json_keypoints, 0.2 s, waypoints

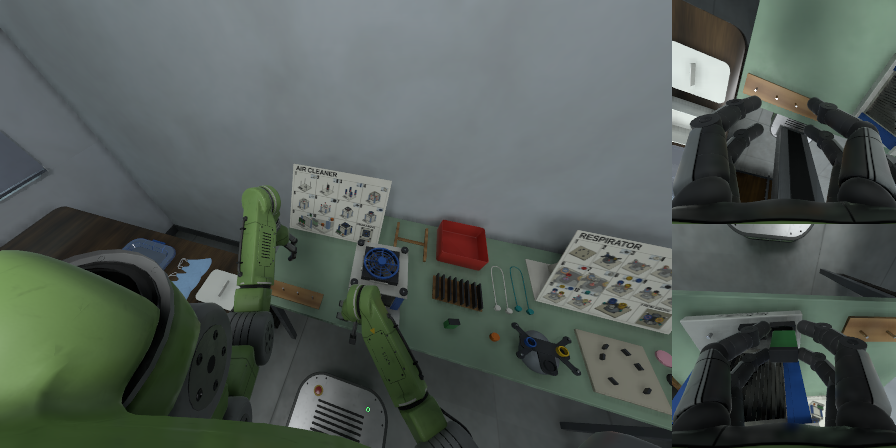R 354 37 91, 17 8 -98, -9 99 7, 29, tips 18 -22 147, 18 22 147, -18 22 147, -18 -24 147. L 437 323 209, 0 0 -100, 37 -93 0, 51, tips 18 33 147, 18 -33 147, -18 -33 147, -18 33 146. Base. Head 17 52. Camera 105 23 887, 59 18 -79, 30 -96 0
{"right": {"points": [334.5, 27.7, 208.7, 356.8, 13.2, 89.1, 352.2, 61.7, 92.4], "thumb": [18.3, -22.4, 146.7], "index": [18.4, 22.4, 146.5], "middle": [-18.4, 22.3, 146.5], "ring": [-18.4, -23.8, 147.0]}, "left": {"points": [437.2, 322.7, 329.4, 450.5, 290.2, 209.4, 424.0, 355.7, 209.5], "thumb": [18.3, 33.5, 146.8], "index": [18.4, -33.1, 146.7], "middle": [-18.4, -33.0, 146.7], "ring": [-18.4, 33.3, 146.5]}, "base": [0.0, 0.0, 0.000], "head": [0.300, 0.901]}

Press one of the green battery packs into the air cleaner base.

{"right": {"points": [334.0, 29.6, 206.8, 356.4, 13.8, 87.4, 352.2, 62.6, 90.3], "thumb": [18.3, -22.2, 146.5], "index": [18.4, 22.1, 147.1], "middle": [-18.4, 0.0, 138.4], "ring": [-18.4, 2.1, 136.0]}, "left": {"points": [436.8, 322.6, 329.6, 450.2, 290.2, 209.5, 423.7, 355.6, 209.6], "thumb": [18.3, 33.3, 146.9], "index": [18.4, -33.1, 146.8], "middle": [-18.4, -33.4, 146.8], "ring": [-18.4, 33.8, 146.6]}, "base": [0.1, 0.0, 0.000]}
